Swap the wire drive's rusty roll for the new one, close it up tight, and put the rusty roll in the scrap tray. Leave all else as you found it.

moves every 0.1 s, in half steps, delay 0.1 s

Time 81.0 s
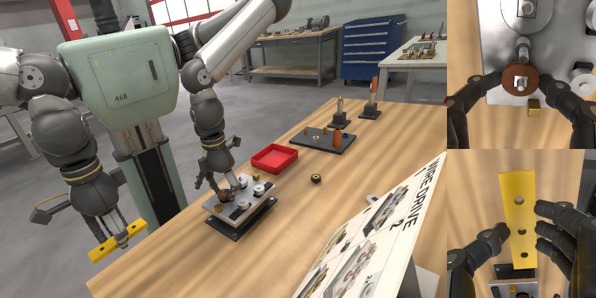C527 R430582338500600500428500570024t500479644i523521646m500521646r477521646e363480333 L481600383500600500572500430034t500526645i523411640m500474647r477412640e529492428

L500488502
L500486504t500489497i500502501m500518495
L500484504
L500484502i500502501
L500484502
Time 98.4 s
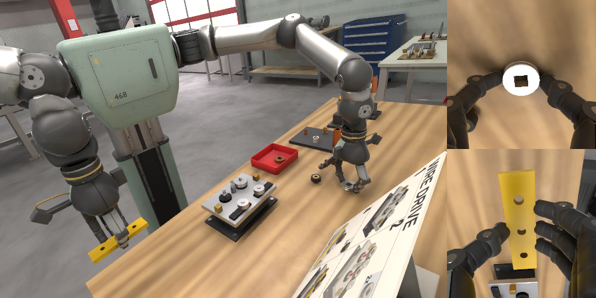C527 R430582338500600500428500570024t500479644i523520646m500520646r477520646e363479333 L571617396499600500528500404037t500528645i523399631m500473646r477401632e549515461

Lt500468485i500506505m500546474r500504504
Lt500469486i500506505m500543476r500506505
Lt500470487i500506505m500542477r500506505
Lt500471488i500505504m500541479r500506504
Lt500472488m500540479
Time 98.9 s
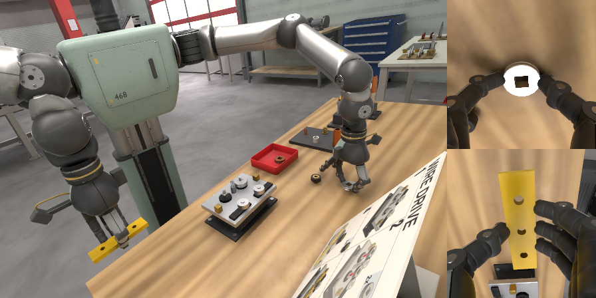C527 R430582338500600500428500570024t500479644i523520646m500520646r477520646e363479333 L571617397499600500528500404032t500526644i523408638m500476646r477407637e549515461

Ri500481492 L498498502t500473489i500503502m500539480
L498492502
L498484502
L498474500
L498470502
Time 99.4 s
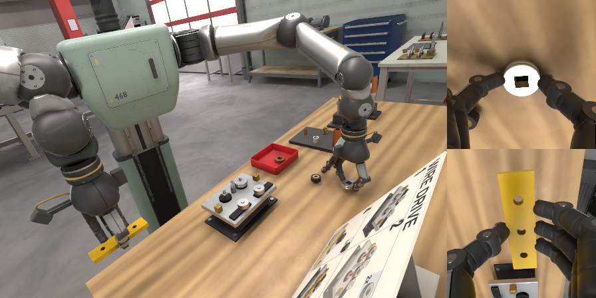C527 R430582338500600500428500570024t500479645i523520645m500520646r477520646e363479333 L571615397499600500528500404032t500526644i523413641m500476646r477416643e549514461

L498468502e500480498
L498468502
L498472500
L498478500
hold
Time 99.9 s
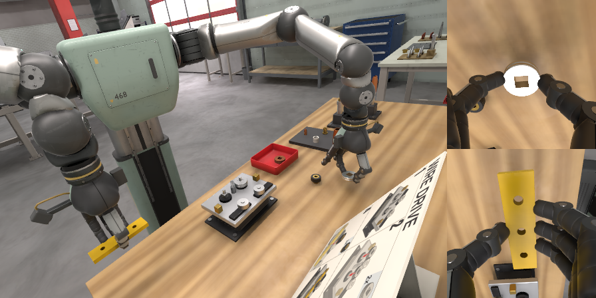C527 R430582338500600500428500570024t500479645i523520645m500520646r477520646e363479333 L571608397499600500528500404032t500526644i523413641m500476646r477416643e550509462

L498494502
Lt500473490m500538481r500496497
hold
L496496500
L492490498
L484480498500498500500t500474490
L474466496500496500500m500538482e496472494
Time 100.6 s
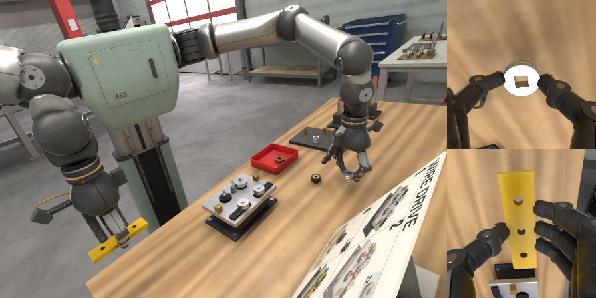C527 R430582338500600500428500570024t500479645i523520645m500520646r477520646e363479333 L571606396499600500528500404033t500526644i523413641m500476646r477417643e550509463

L462456494500496500500e496466496
L452446490500496498500m500537482e496466498
L442444492500494500500e494460496
L434452492500492500500e492462494
L426462494500490500500e492466494
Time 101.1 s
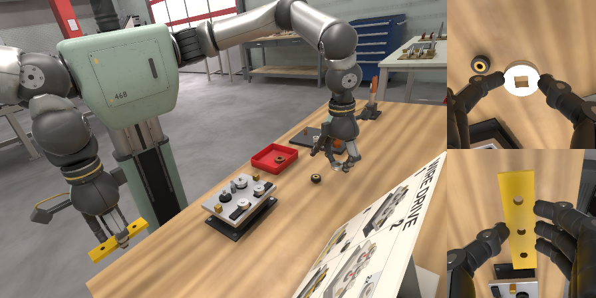C527 R430582338500600500428500570024t500479645i523520645m500520646r477520646e363479333 L560595394500600500532500405033t500526644i523413641m500476646r477417643e549500464

L420472498502490500500e490470486
L414476497500490502500e492478486
L412484497500490502500e490478484
L408486499500490500500e488476478
L410488499500490500500e488480476
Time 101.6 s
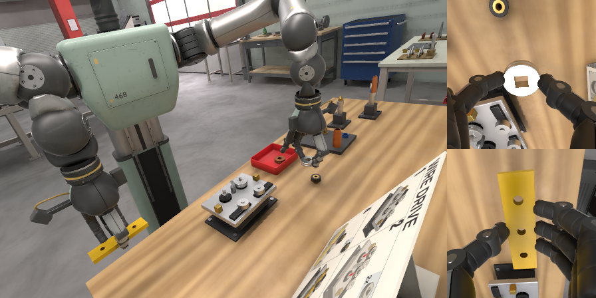C527 R430582338500600500428500570024t500479645i523520645m500520646r477520646e363479333 L539588393500600500541500409033t500526644i523413641m500476646r477417643e547492462

L410486499500490502500
L410488497500490502500
L410490495500490500500
Rt500529487i500482494 L410492493500490500500e480488454
L410492487500490502500e468472446
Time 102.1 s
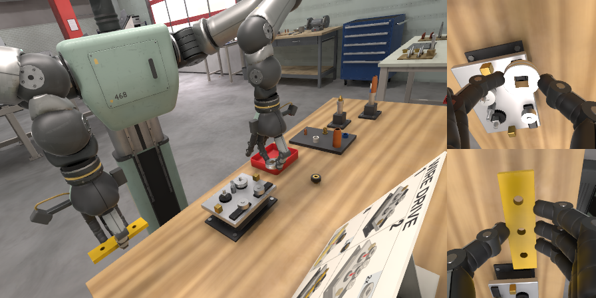C527 R430582338500600500428500570024t500479645i523520645m500520646r477520646e363479333 L514585392500600500550500413033t500526644i523413641m500476646r477417643e544488455

L410494481500490502500e462474440
L416498479502492500500
L422502478500494500500
L430506478500494502500
L442512484500496502500
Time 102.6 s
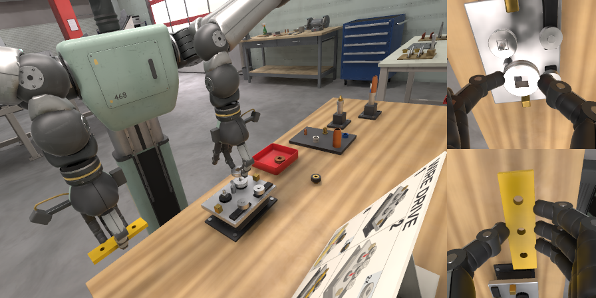C527 R430582338500600500428500570024t500479645i523520646m500520646r477520646e363479333 L491585387500600500557500418033t500526644i523413641m500476646r477417643e534484439

L458516490500498500500
L474518496
L488516498498498500500
L496514502
L500510502
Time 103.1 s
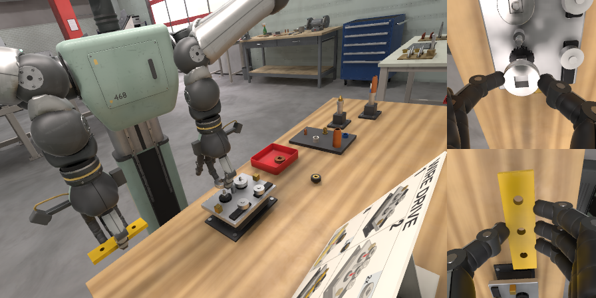C527 R430582338500600500428500570024t500479645i523520646m500520646r477520646e363479333 L481589383500600500559500419033t500526644i523413641m500476646r477417643e529487430

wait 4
L500498504
hold
hold
hold
L500502504
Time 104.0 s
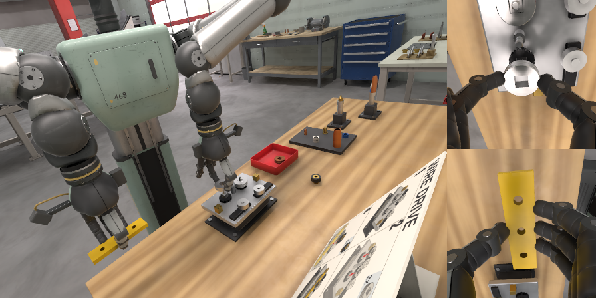C527 R430582338500600500428500570024t500479645i523520646m500520646r477520646e363479333 L481591383500600500559500419033t500526644i523413641m500476646r477417643e529488430

L502506504
L502510504
L500512502
L498512502
L500512502
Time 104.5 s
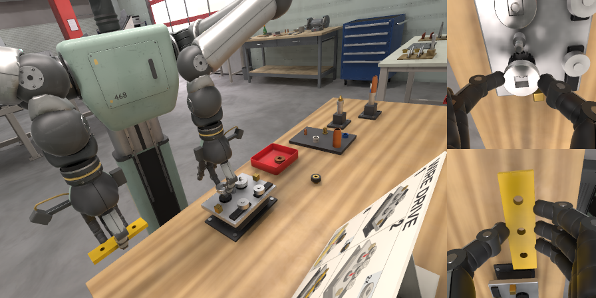C527 R430582338500600500428500570024t500479645i523520646m500520646r477520646e363479333 L481594384500600500559500420033t500526644i523413641m500476646r477417643e530490429

L500510502e498502496
L500508504
hold
hold
L500498502
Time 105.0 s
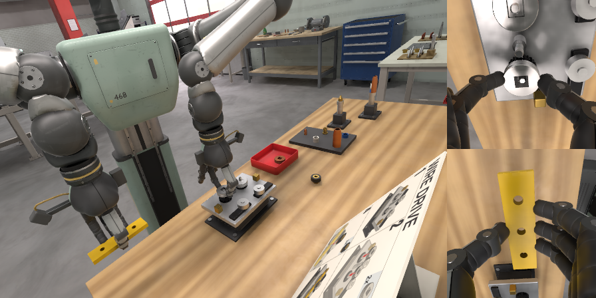C527 R430582338500600500428500570024t500479645i523520646m500520646r477520646e363479333 L481596384500600500559500419033t500526644i523413641m500476646r477417643e529491429

hold
hold
L500498500
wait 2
L498500502
hold
L500502502
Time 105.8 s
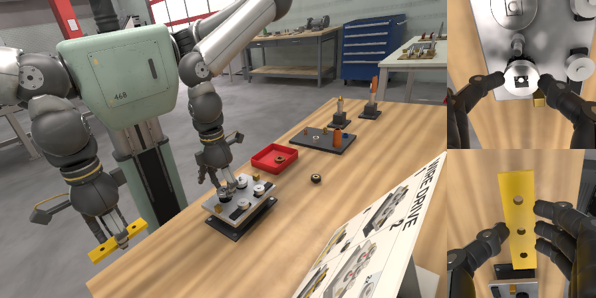C527 R430582338500600500428500570024t500479645i523520646m500520646r477520646e363479333 L481596383500600500559500419033t500526644i523413641m500476646r477417643e529491428

L500502502
L500504502
hold
L500502502
L500504502
hold
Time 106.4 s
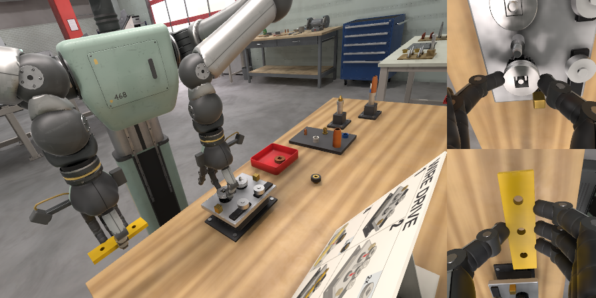C527 R430582338500600500428500570024t500479645i523520646m500520646r477520646e363479333 L481597383500600500559500419033t500526644i523413641m500476646r477417643e529492428

hold
L498498502
Rt500530486i500482493r500483494 Lt500476491m500537483
L498500502
L498502502
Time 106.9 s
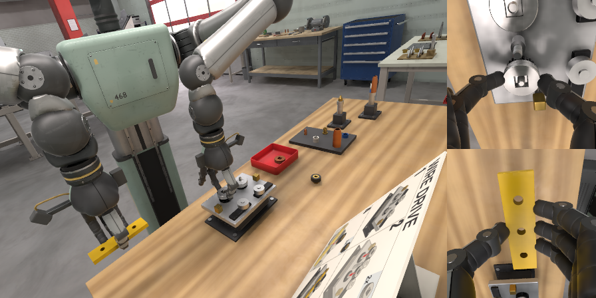C527 R430582338500600500428500570024t500479645i523520646m500520646r477520646e363479333 L481598383500600500559500419033t500526644i523413641m500476646r477417643e529492428

L498504502
L500506502
L500506502
L498504502
L498502502
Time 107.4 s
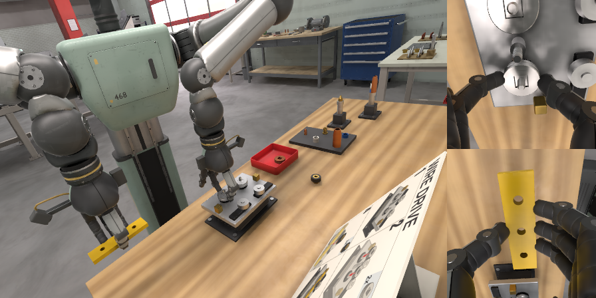C527 R430582338500600500428500570024t500479645i523520646m500520646r477520646e363479333 L481599383500600500559500419033t500526644i523413641m500476646r477417643e529493428

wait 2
Lt500488497i500499499m500519494r500497498
Lt500499500i500499500m500501500r500499500
Lt500501500m500499500
Li500499499
Lt500501500
Lm500499500
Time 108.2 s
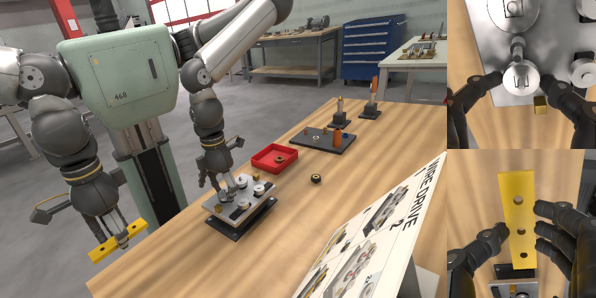C527 R430582338500600500428500570024t500479645i523520646m500520646r477520646e363479333 L481600383500600500559500419037t500528645i523414641m500473646r477416643e529493427

Lt500505500i500497499m500495500r500496497
Lt500506500i500490493m500494500r500489493
Li500490493m500496500r500489493
Li500491493r500489492
L500494502t500501500i500493494r500493494
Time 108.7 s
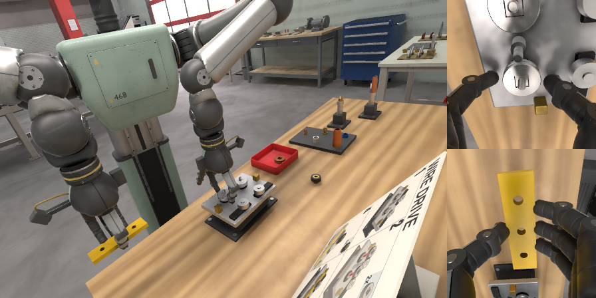C527 R430582338500600500428500570024t500479645i523520646m500520646r477520646e363479333 L481600383500600500559500419048t500533645i523406636m500468646r477406636e529493427

L500486502r500493494
L500476504i500496496r500493494
L500468504i500496496
L500466502i500496497r500497497
L500466502
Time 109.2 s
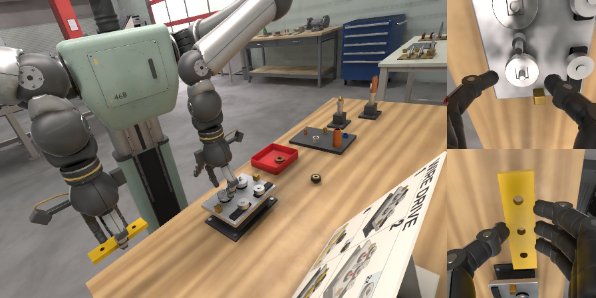C527 R430582338500600500428500570024t500479645i523520646m500520646r477520646e363479333 L481594383500600500559500419048t500534645i523403634m500468646r477398630e529491429

L500468502
L500472502i500496496
L500480502
Li500496496
L500498504i500496496
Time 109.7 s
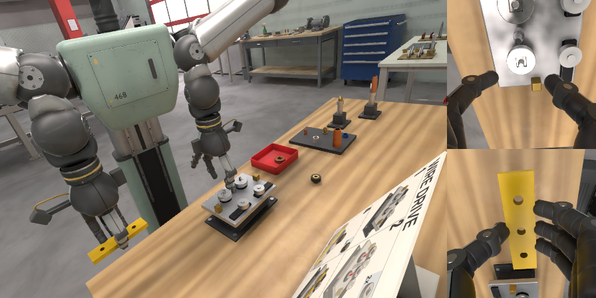C527 R430582338500600500428500570024t500479645i523520646m500520646r477520646e363479333 L481588383500600500559500419048t500534645i523401633m500468646r477398629e529486431

Li500496496
hold
L502496504
L508494506500496500500
L518490508500490500500i500496496
L526486510500486500500
L534484512500482500500e516492526
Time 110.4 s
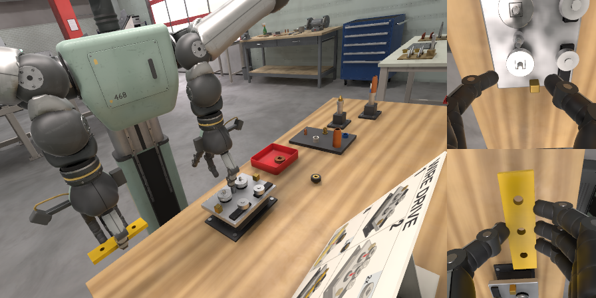C527 R430582338500600500428500570024t500479645i523520646m500520646r477520646e363479333 L483587384500600500562500422048t500534645i523402633m500468646r477398629e531486432

L542484516500476500500i500496496e520492534
L546488518500472500500e524498538
L550494520500468500500e526504540
R502498506 L552498520500466500500i500496496e526506540
R508500510 L554500520500466500500e524508538
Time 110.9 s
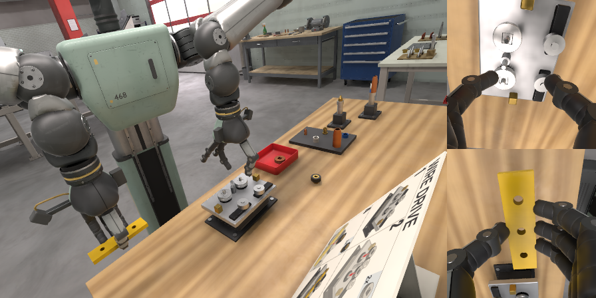C527 R430582338500600500428500570024t500479645i523520646m500520646r477520646e363479333 L495584388500600500579500438048t500534645i523402633m500468646r477398629e537485442

R516500516 L554502520500466500500e522508538
R524498524 L554504522500464500500
R532498532 L554502522500464500500i500496496
R540498538 L554502520500464498500
R544500542 L552502520500464498500e508490532
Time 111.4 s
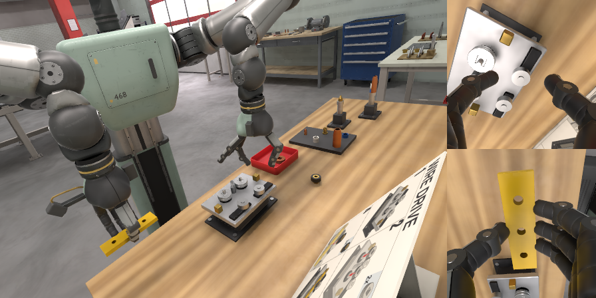C527 R435583343500600500428500570024t500479645i523520646m500520646r477520646e369478333 L509584393499600500595501468048t500534645i523402633m500468646r477398629e543487454

R546500544 L552502520500466500500e506488532
R546502546 L552500520500466500500i500496496e508496532
R548502546 L550500522500464500500
R548502546 L552500522500464500500
R546500544 L554502522500466498500
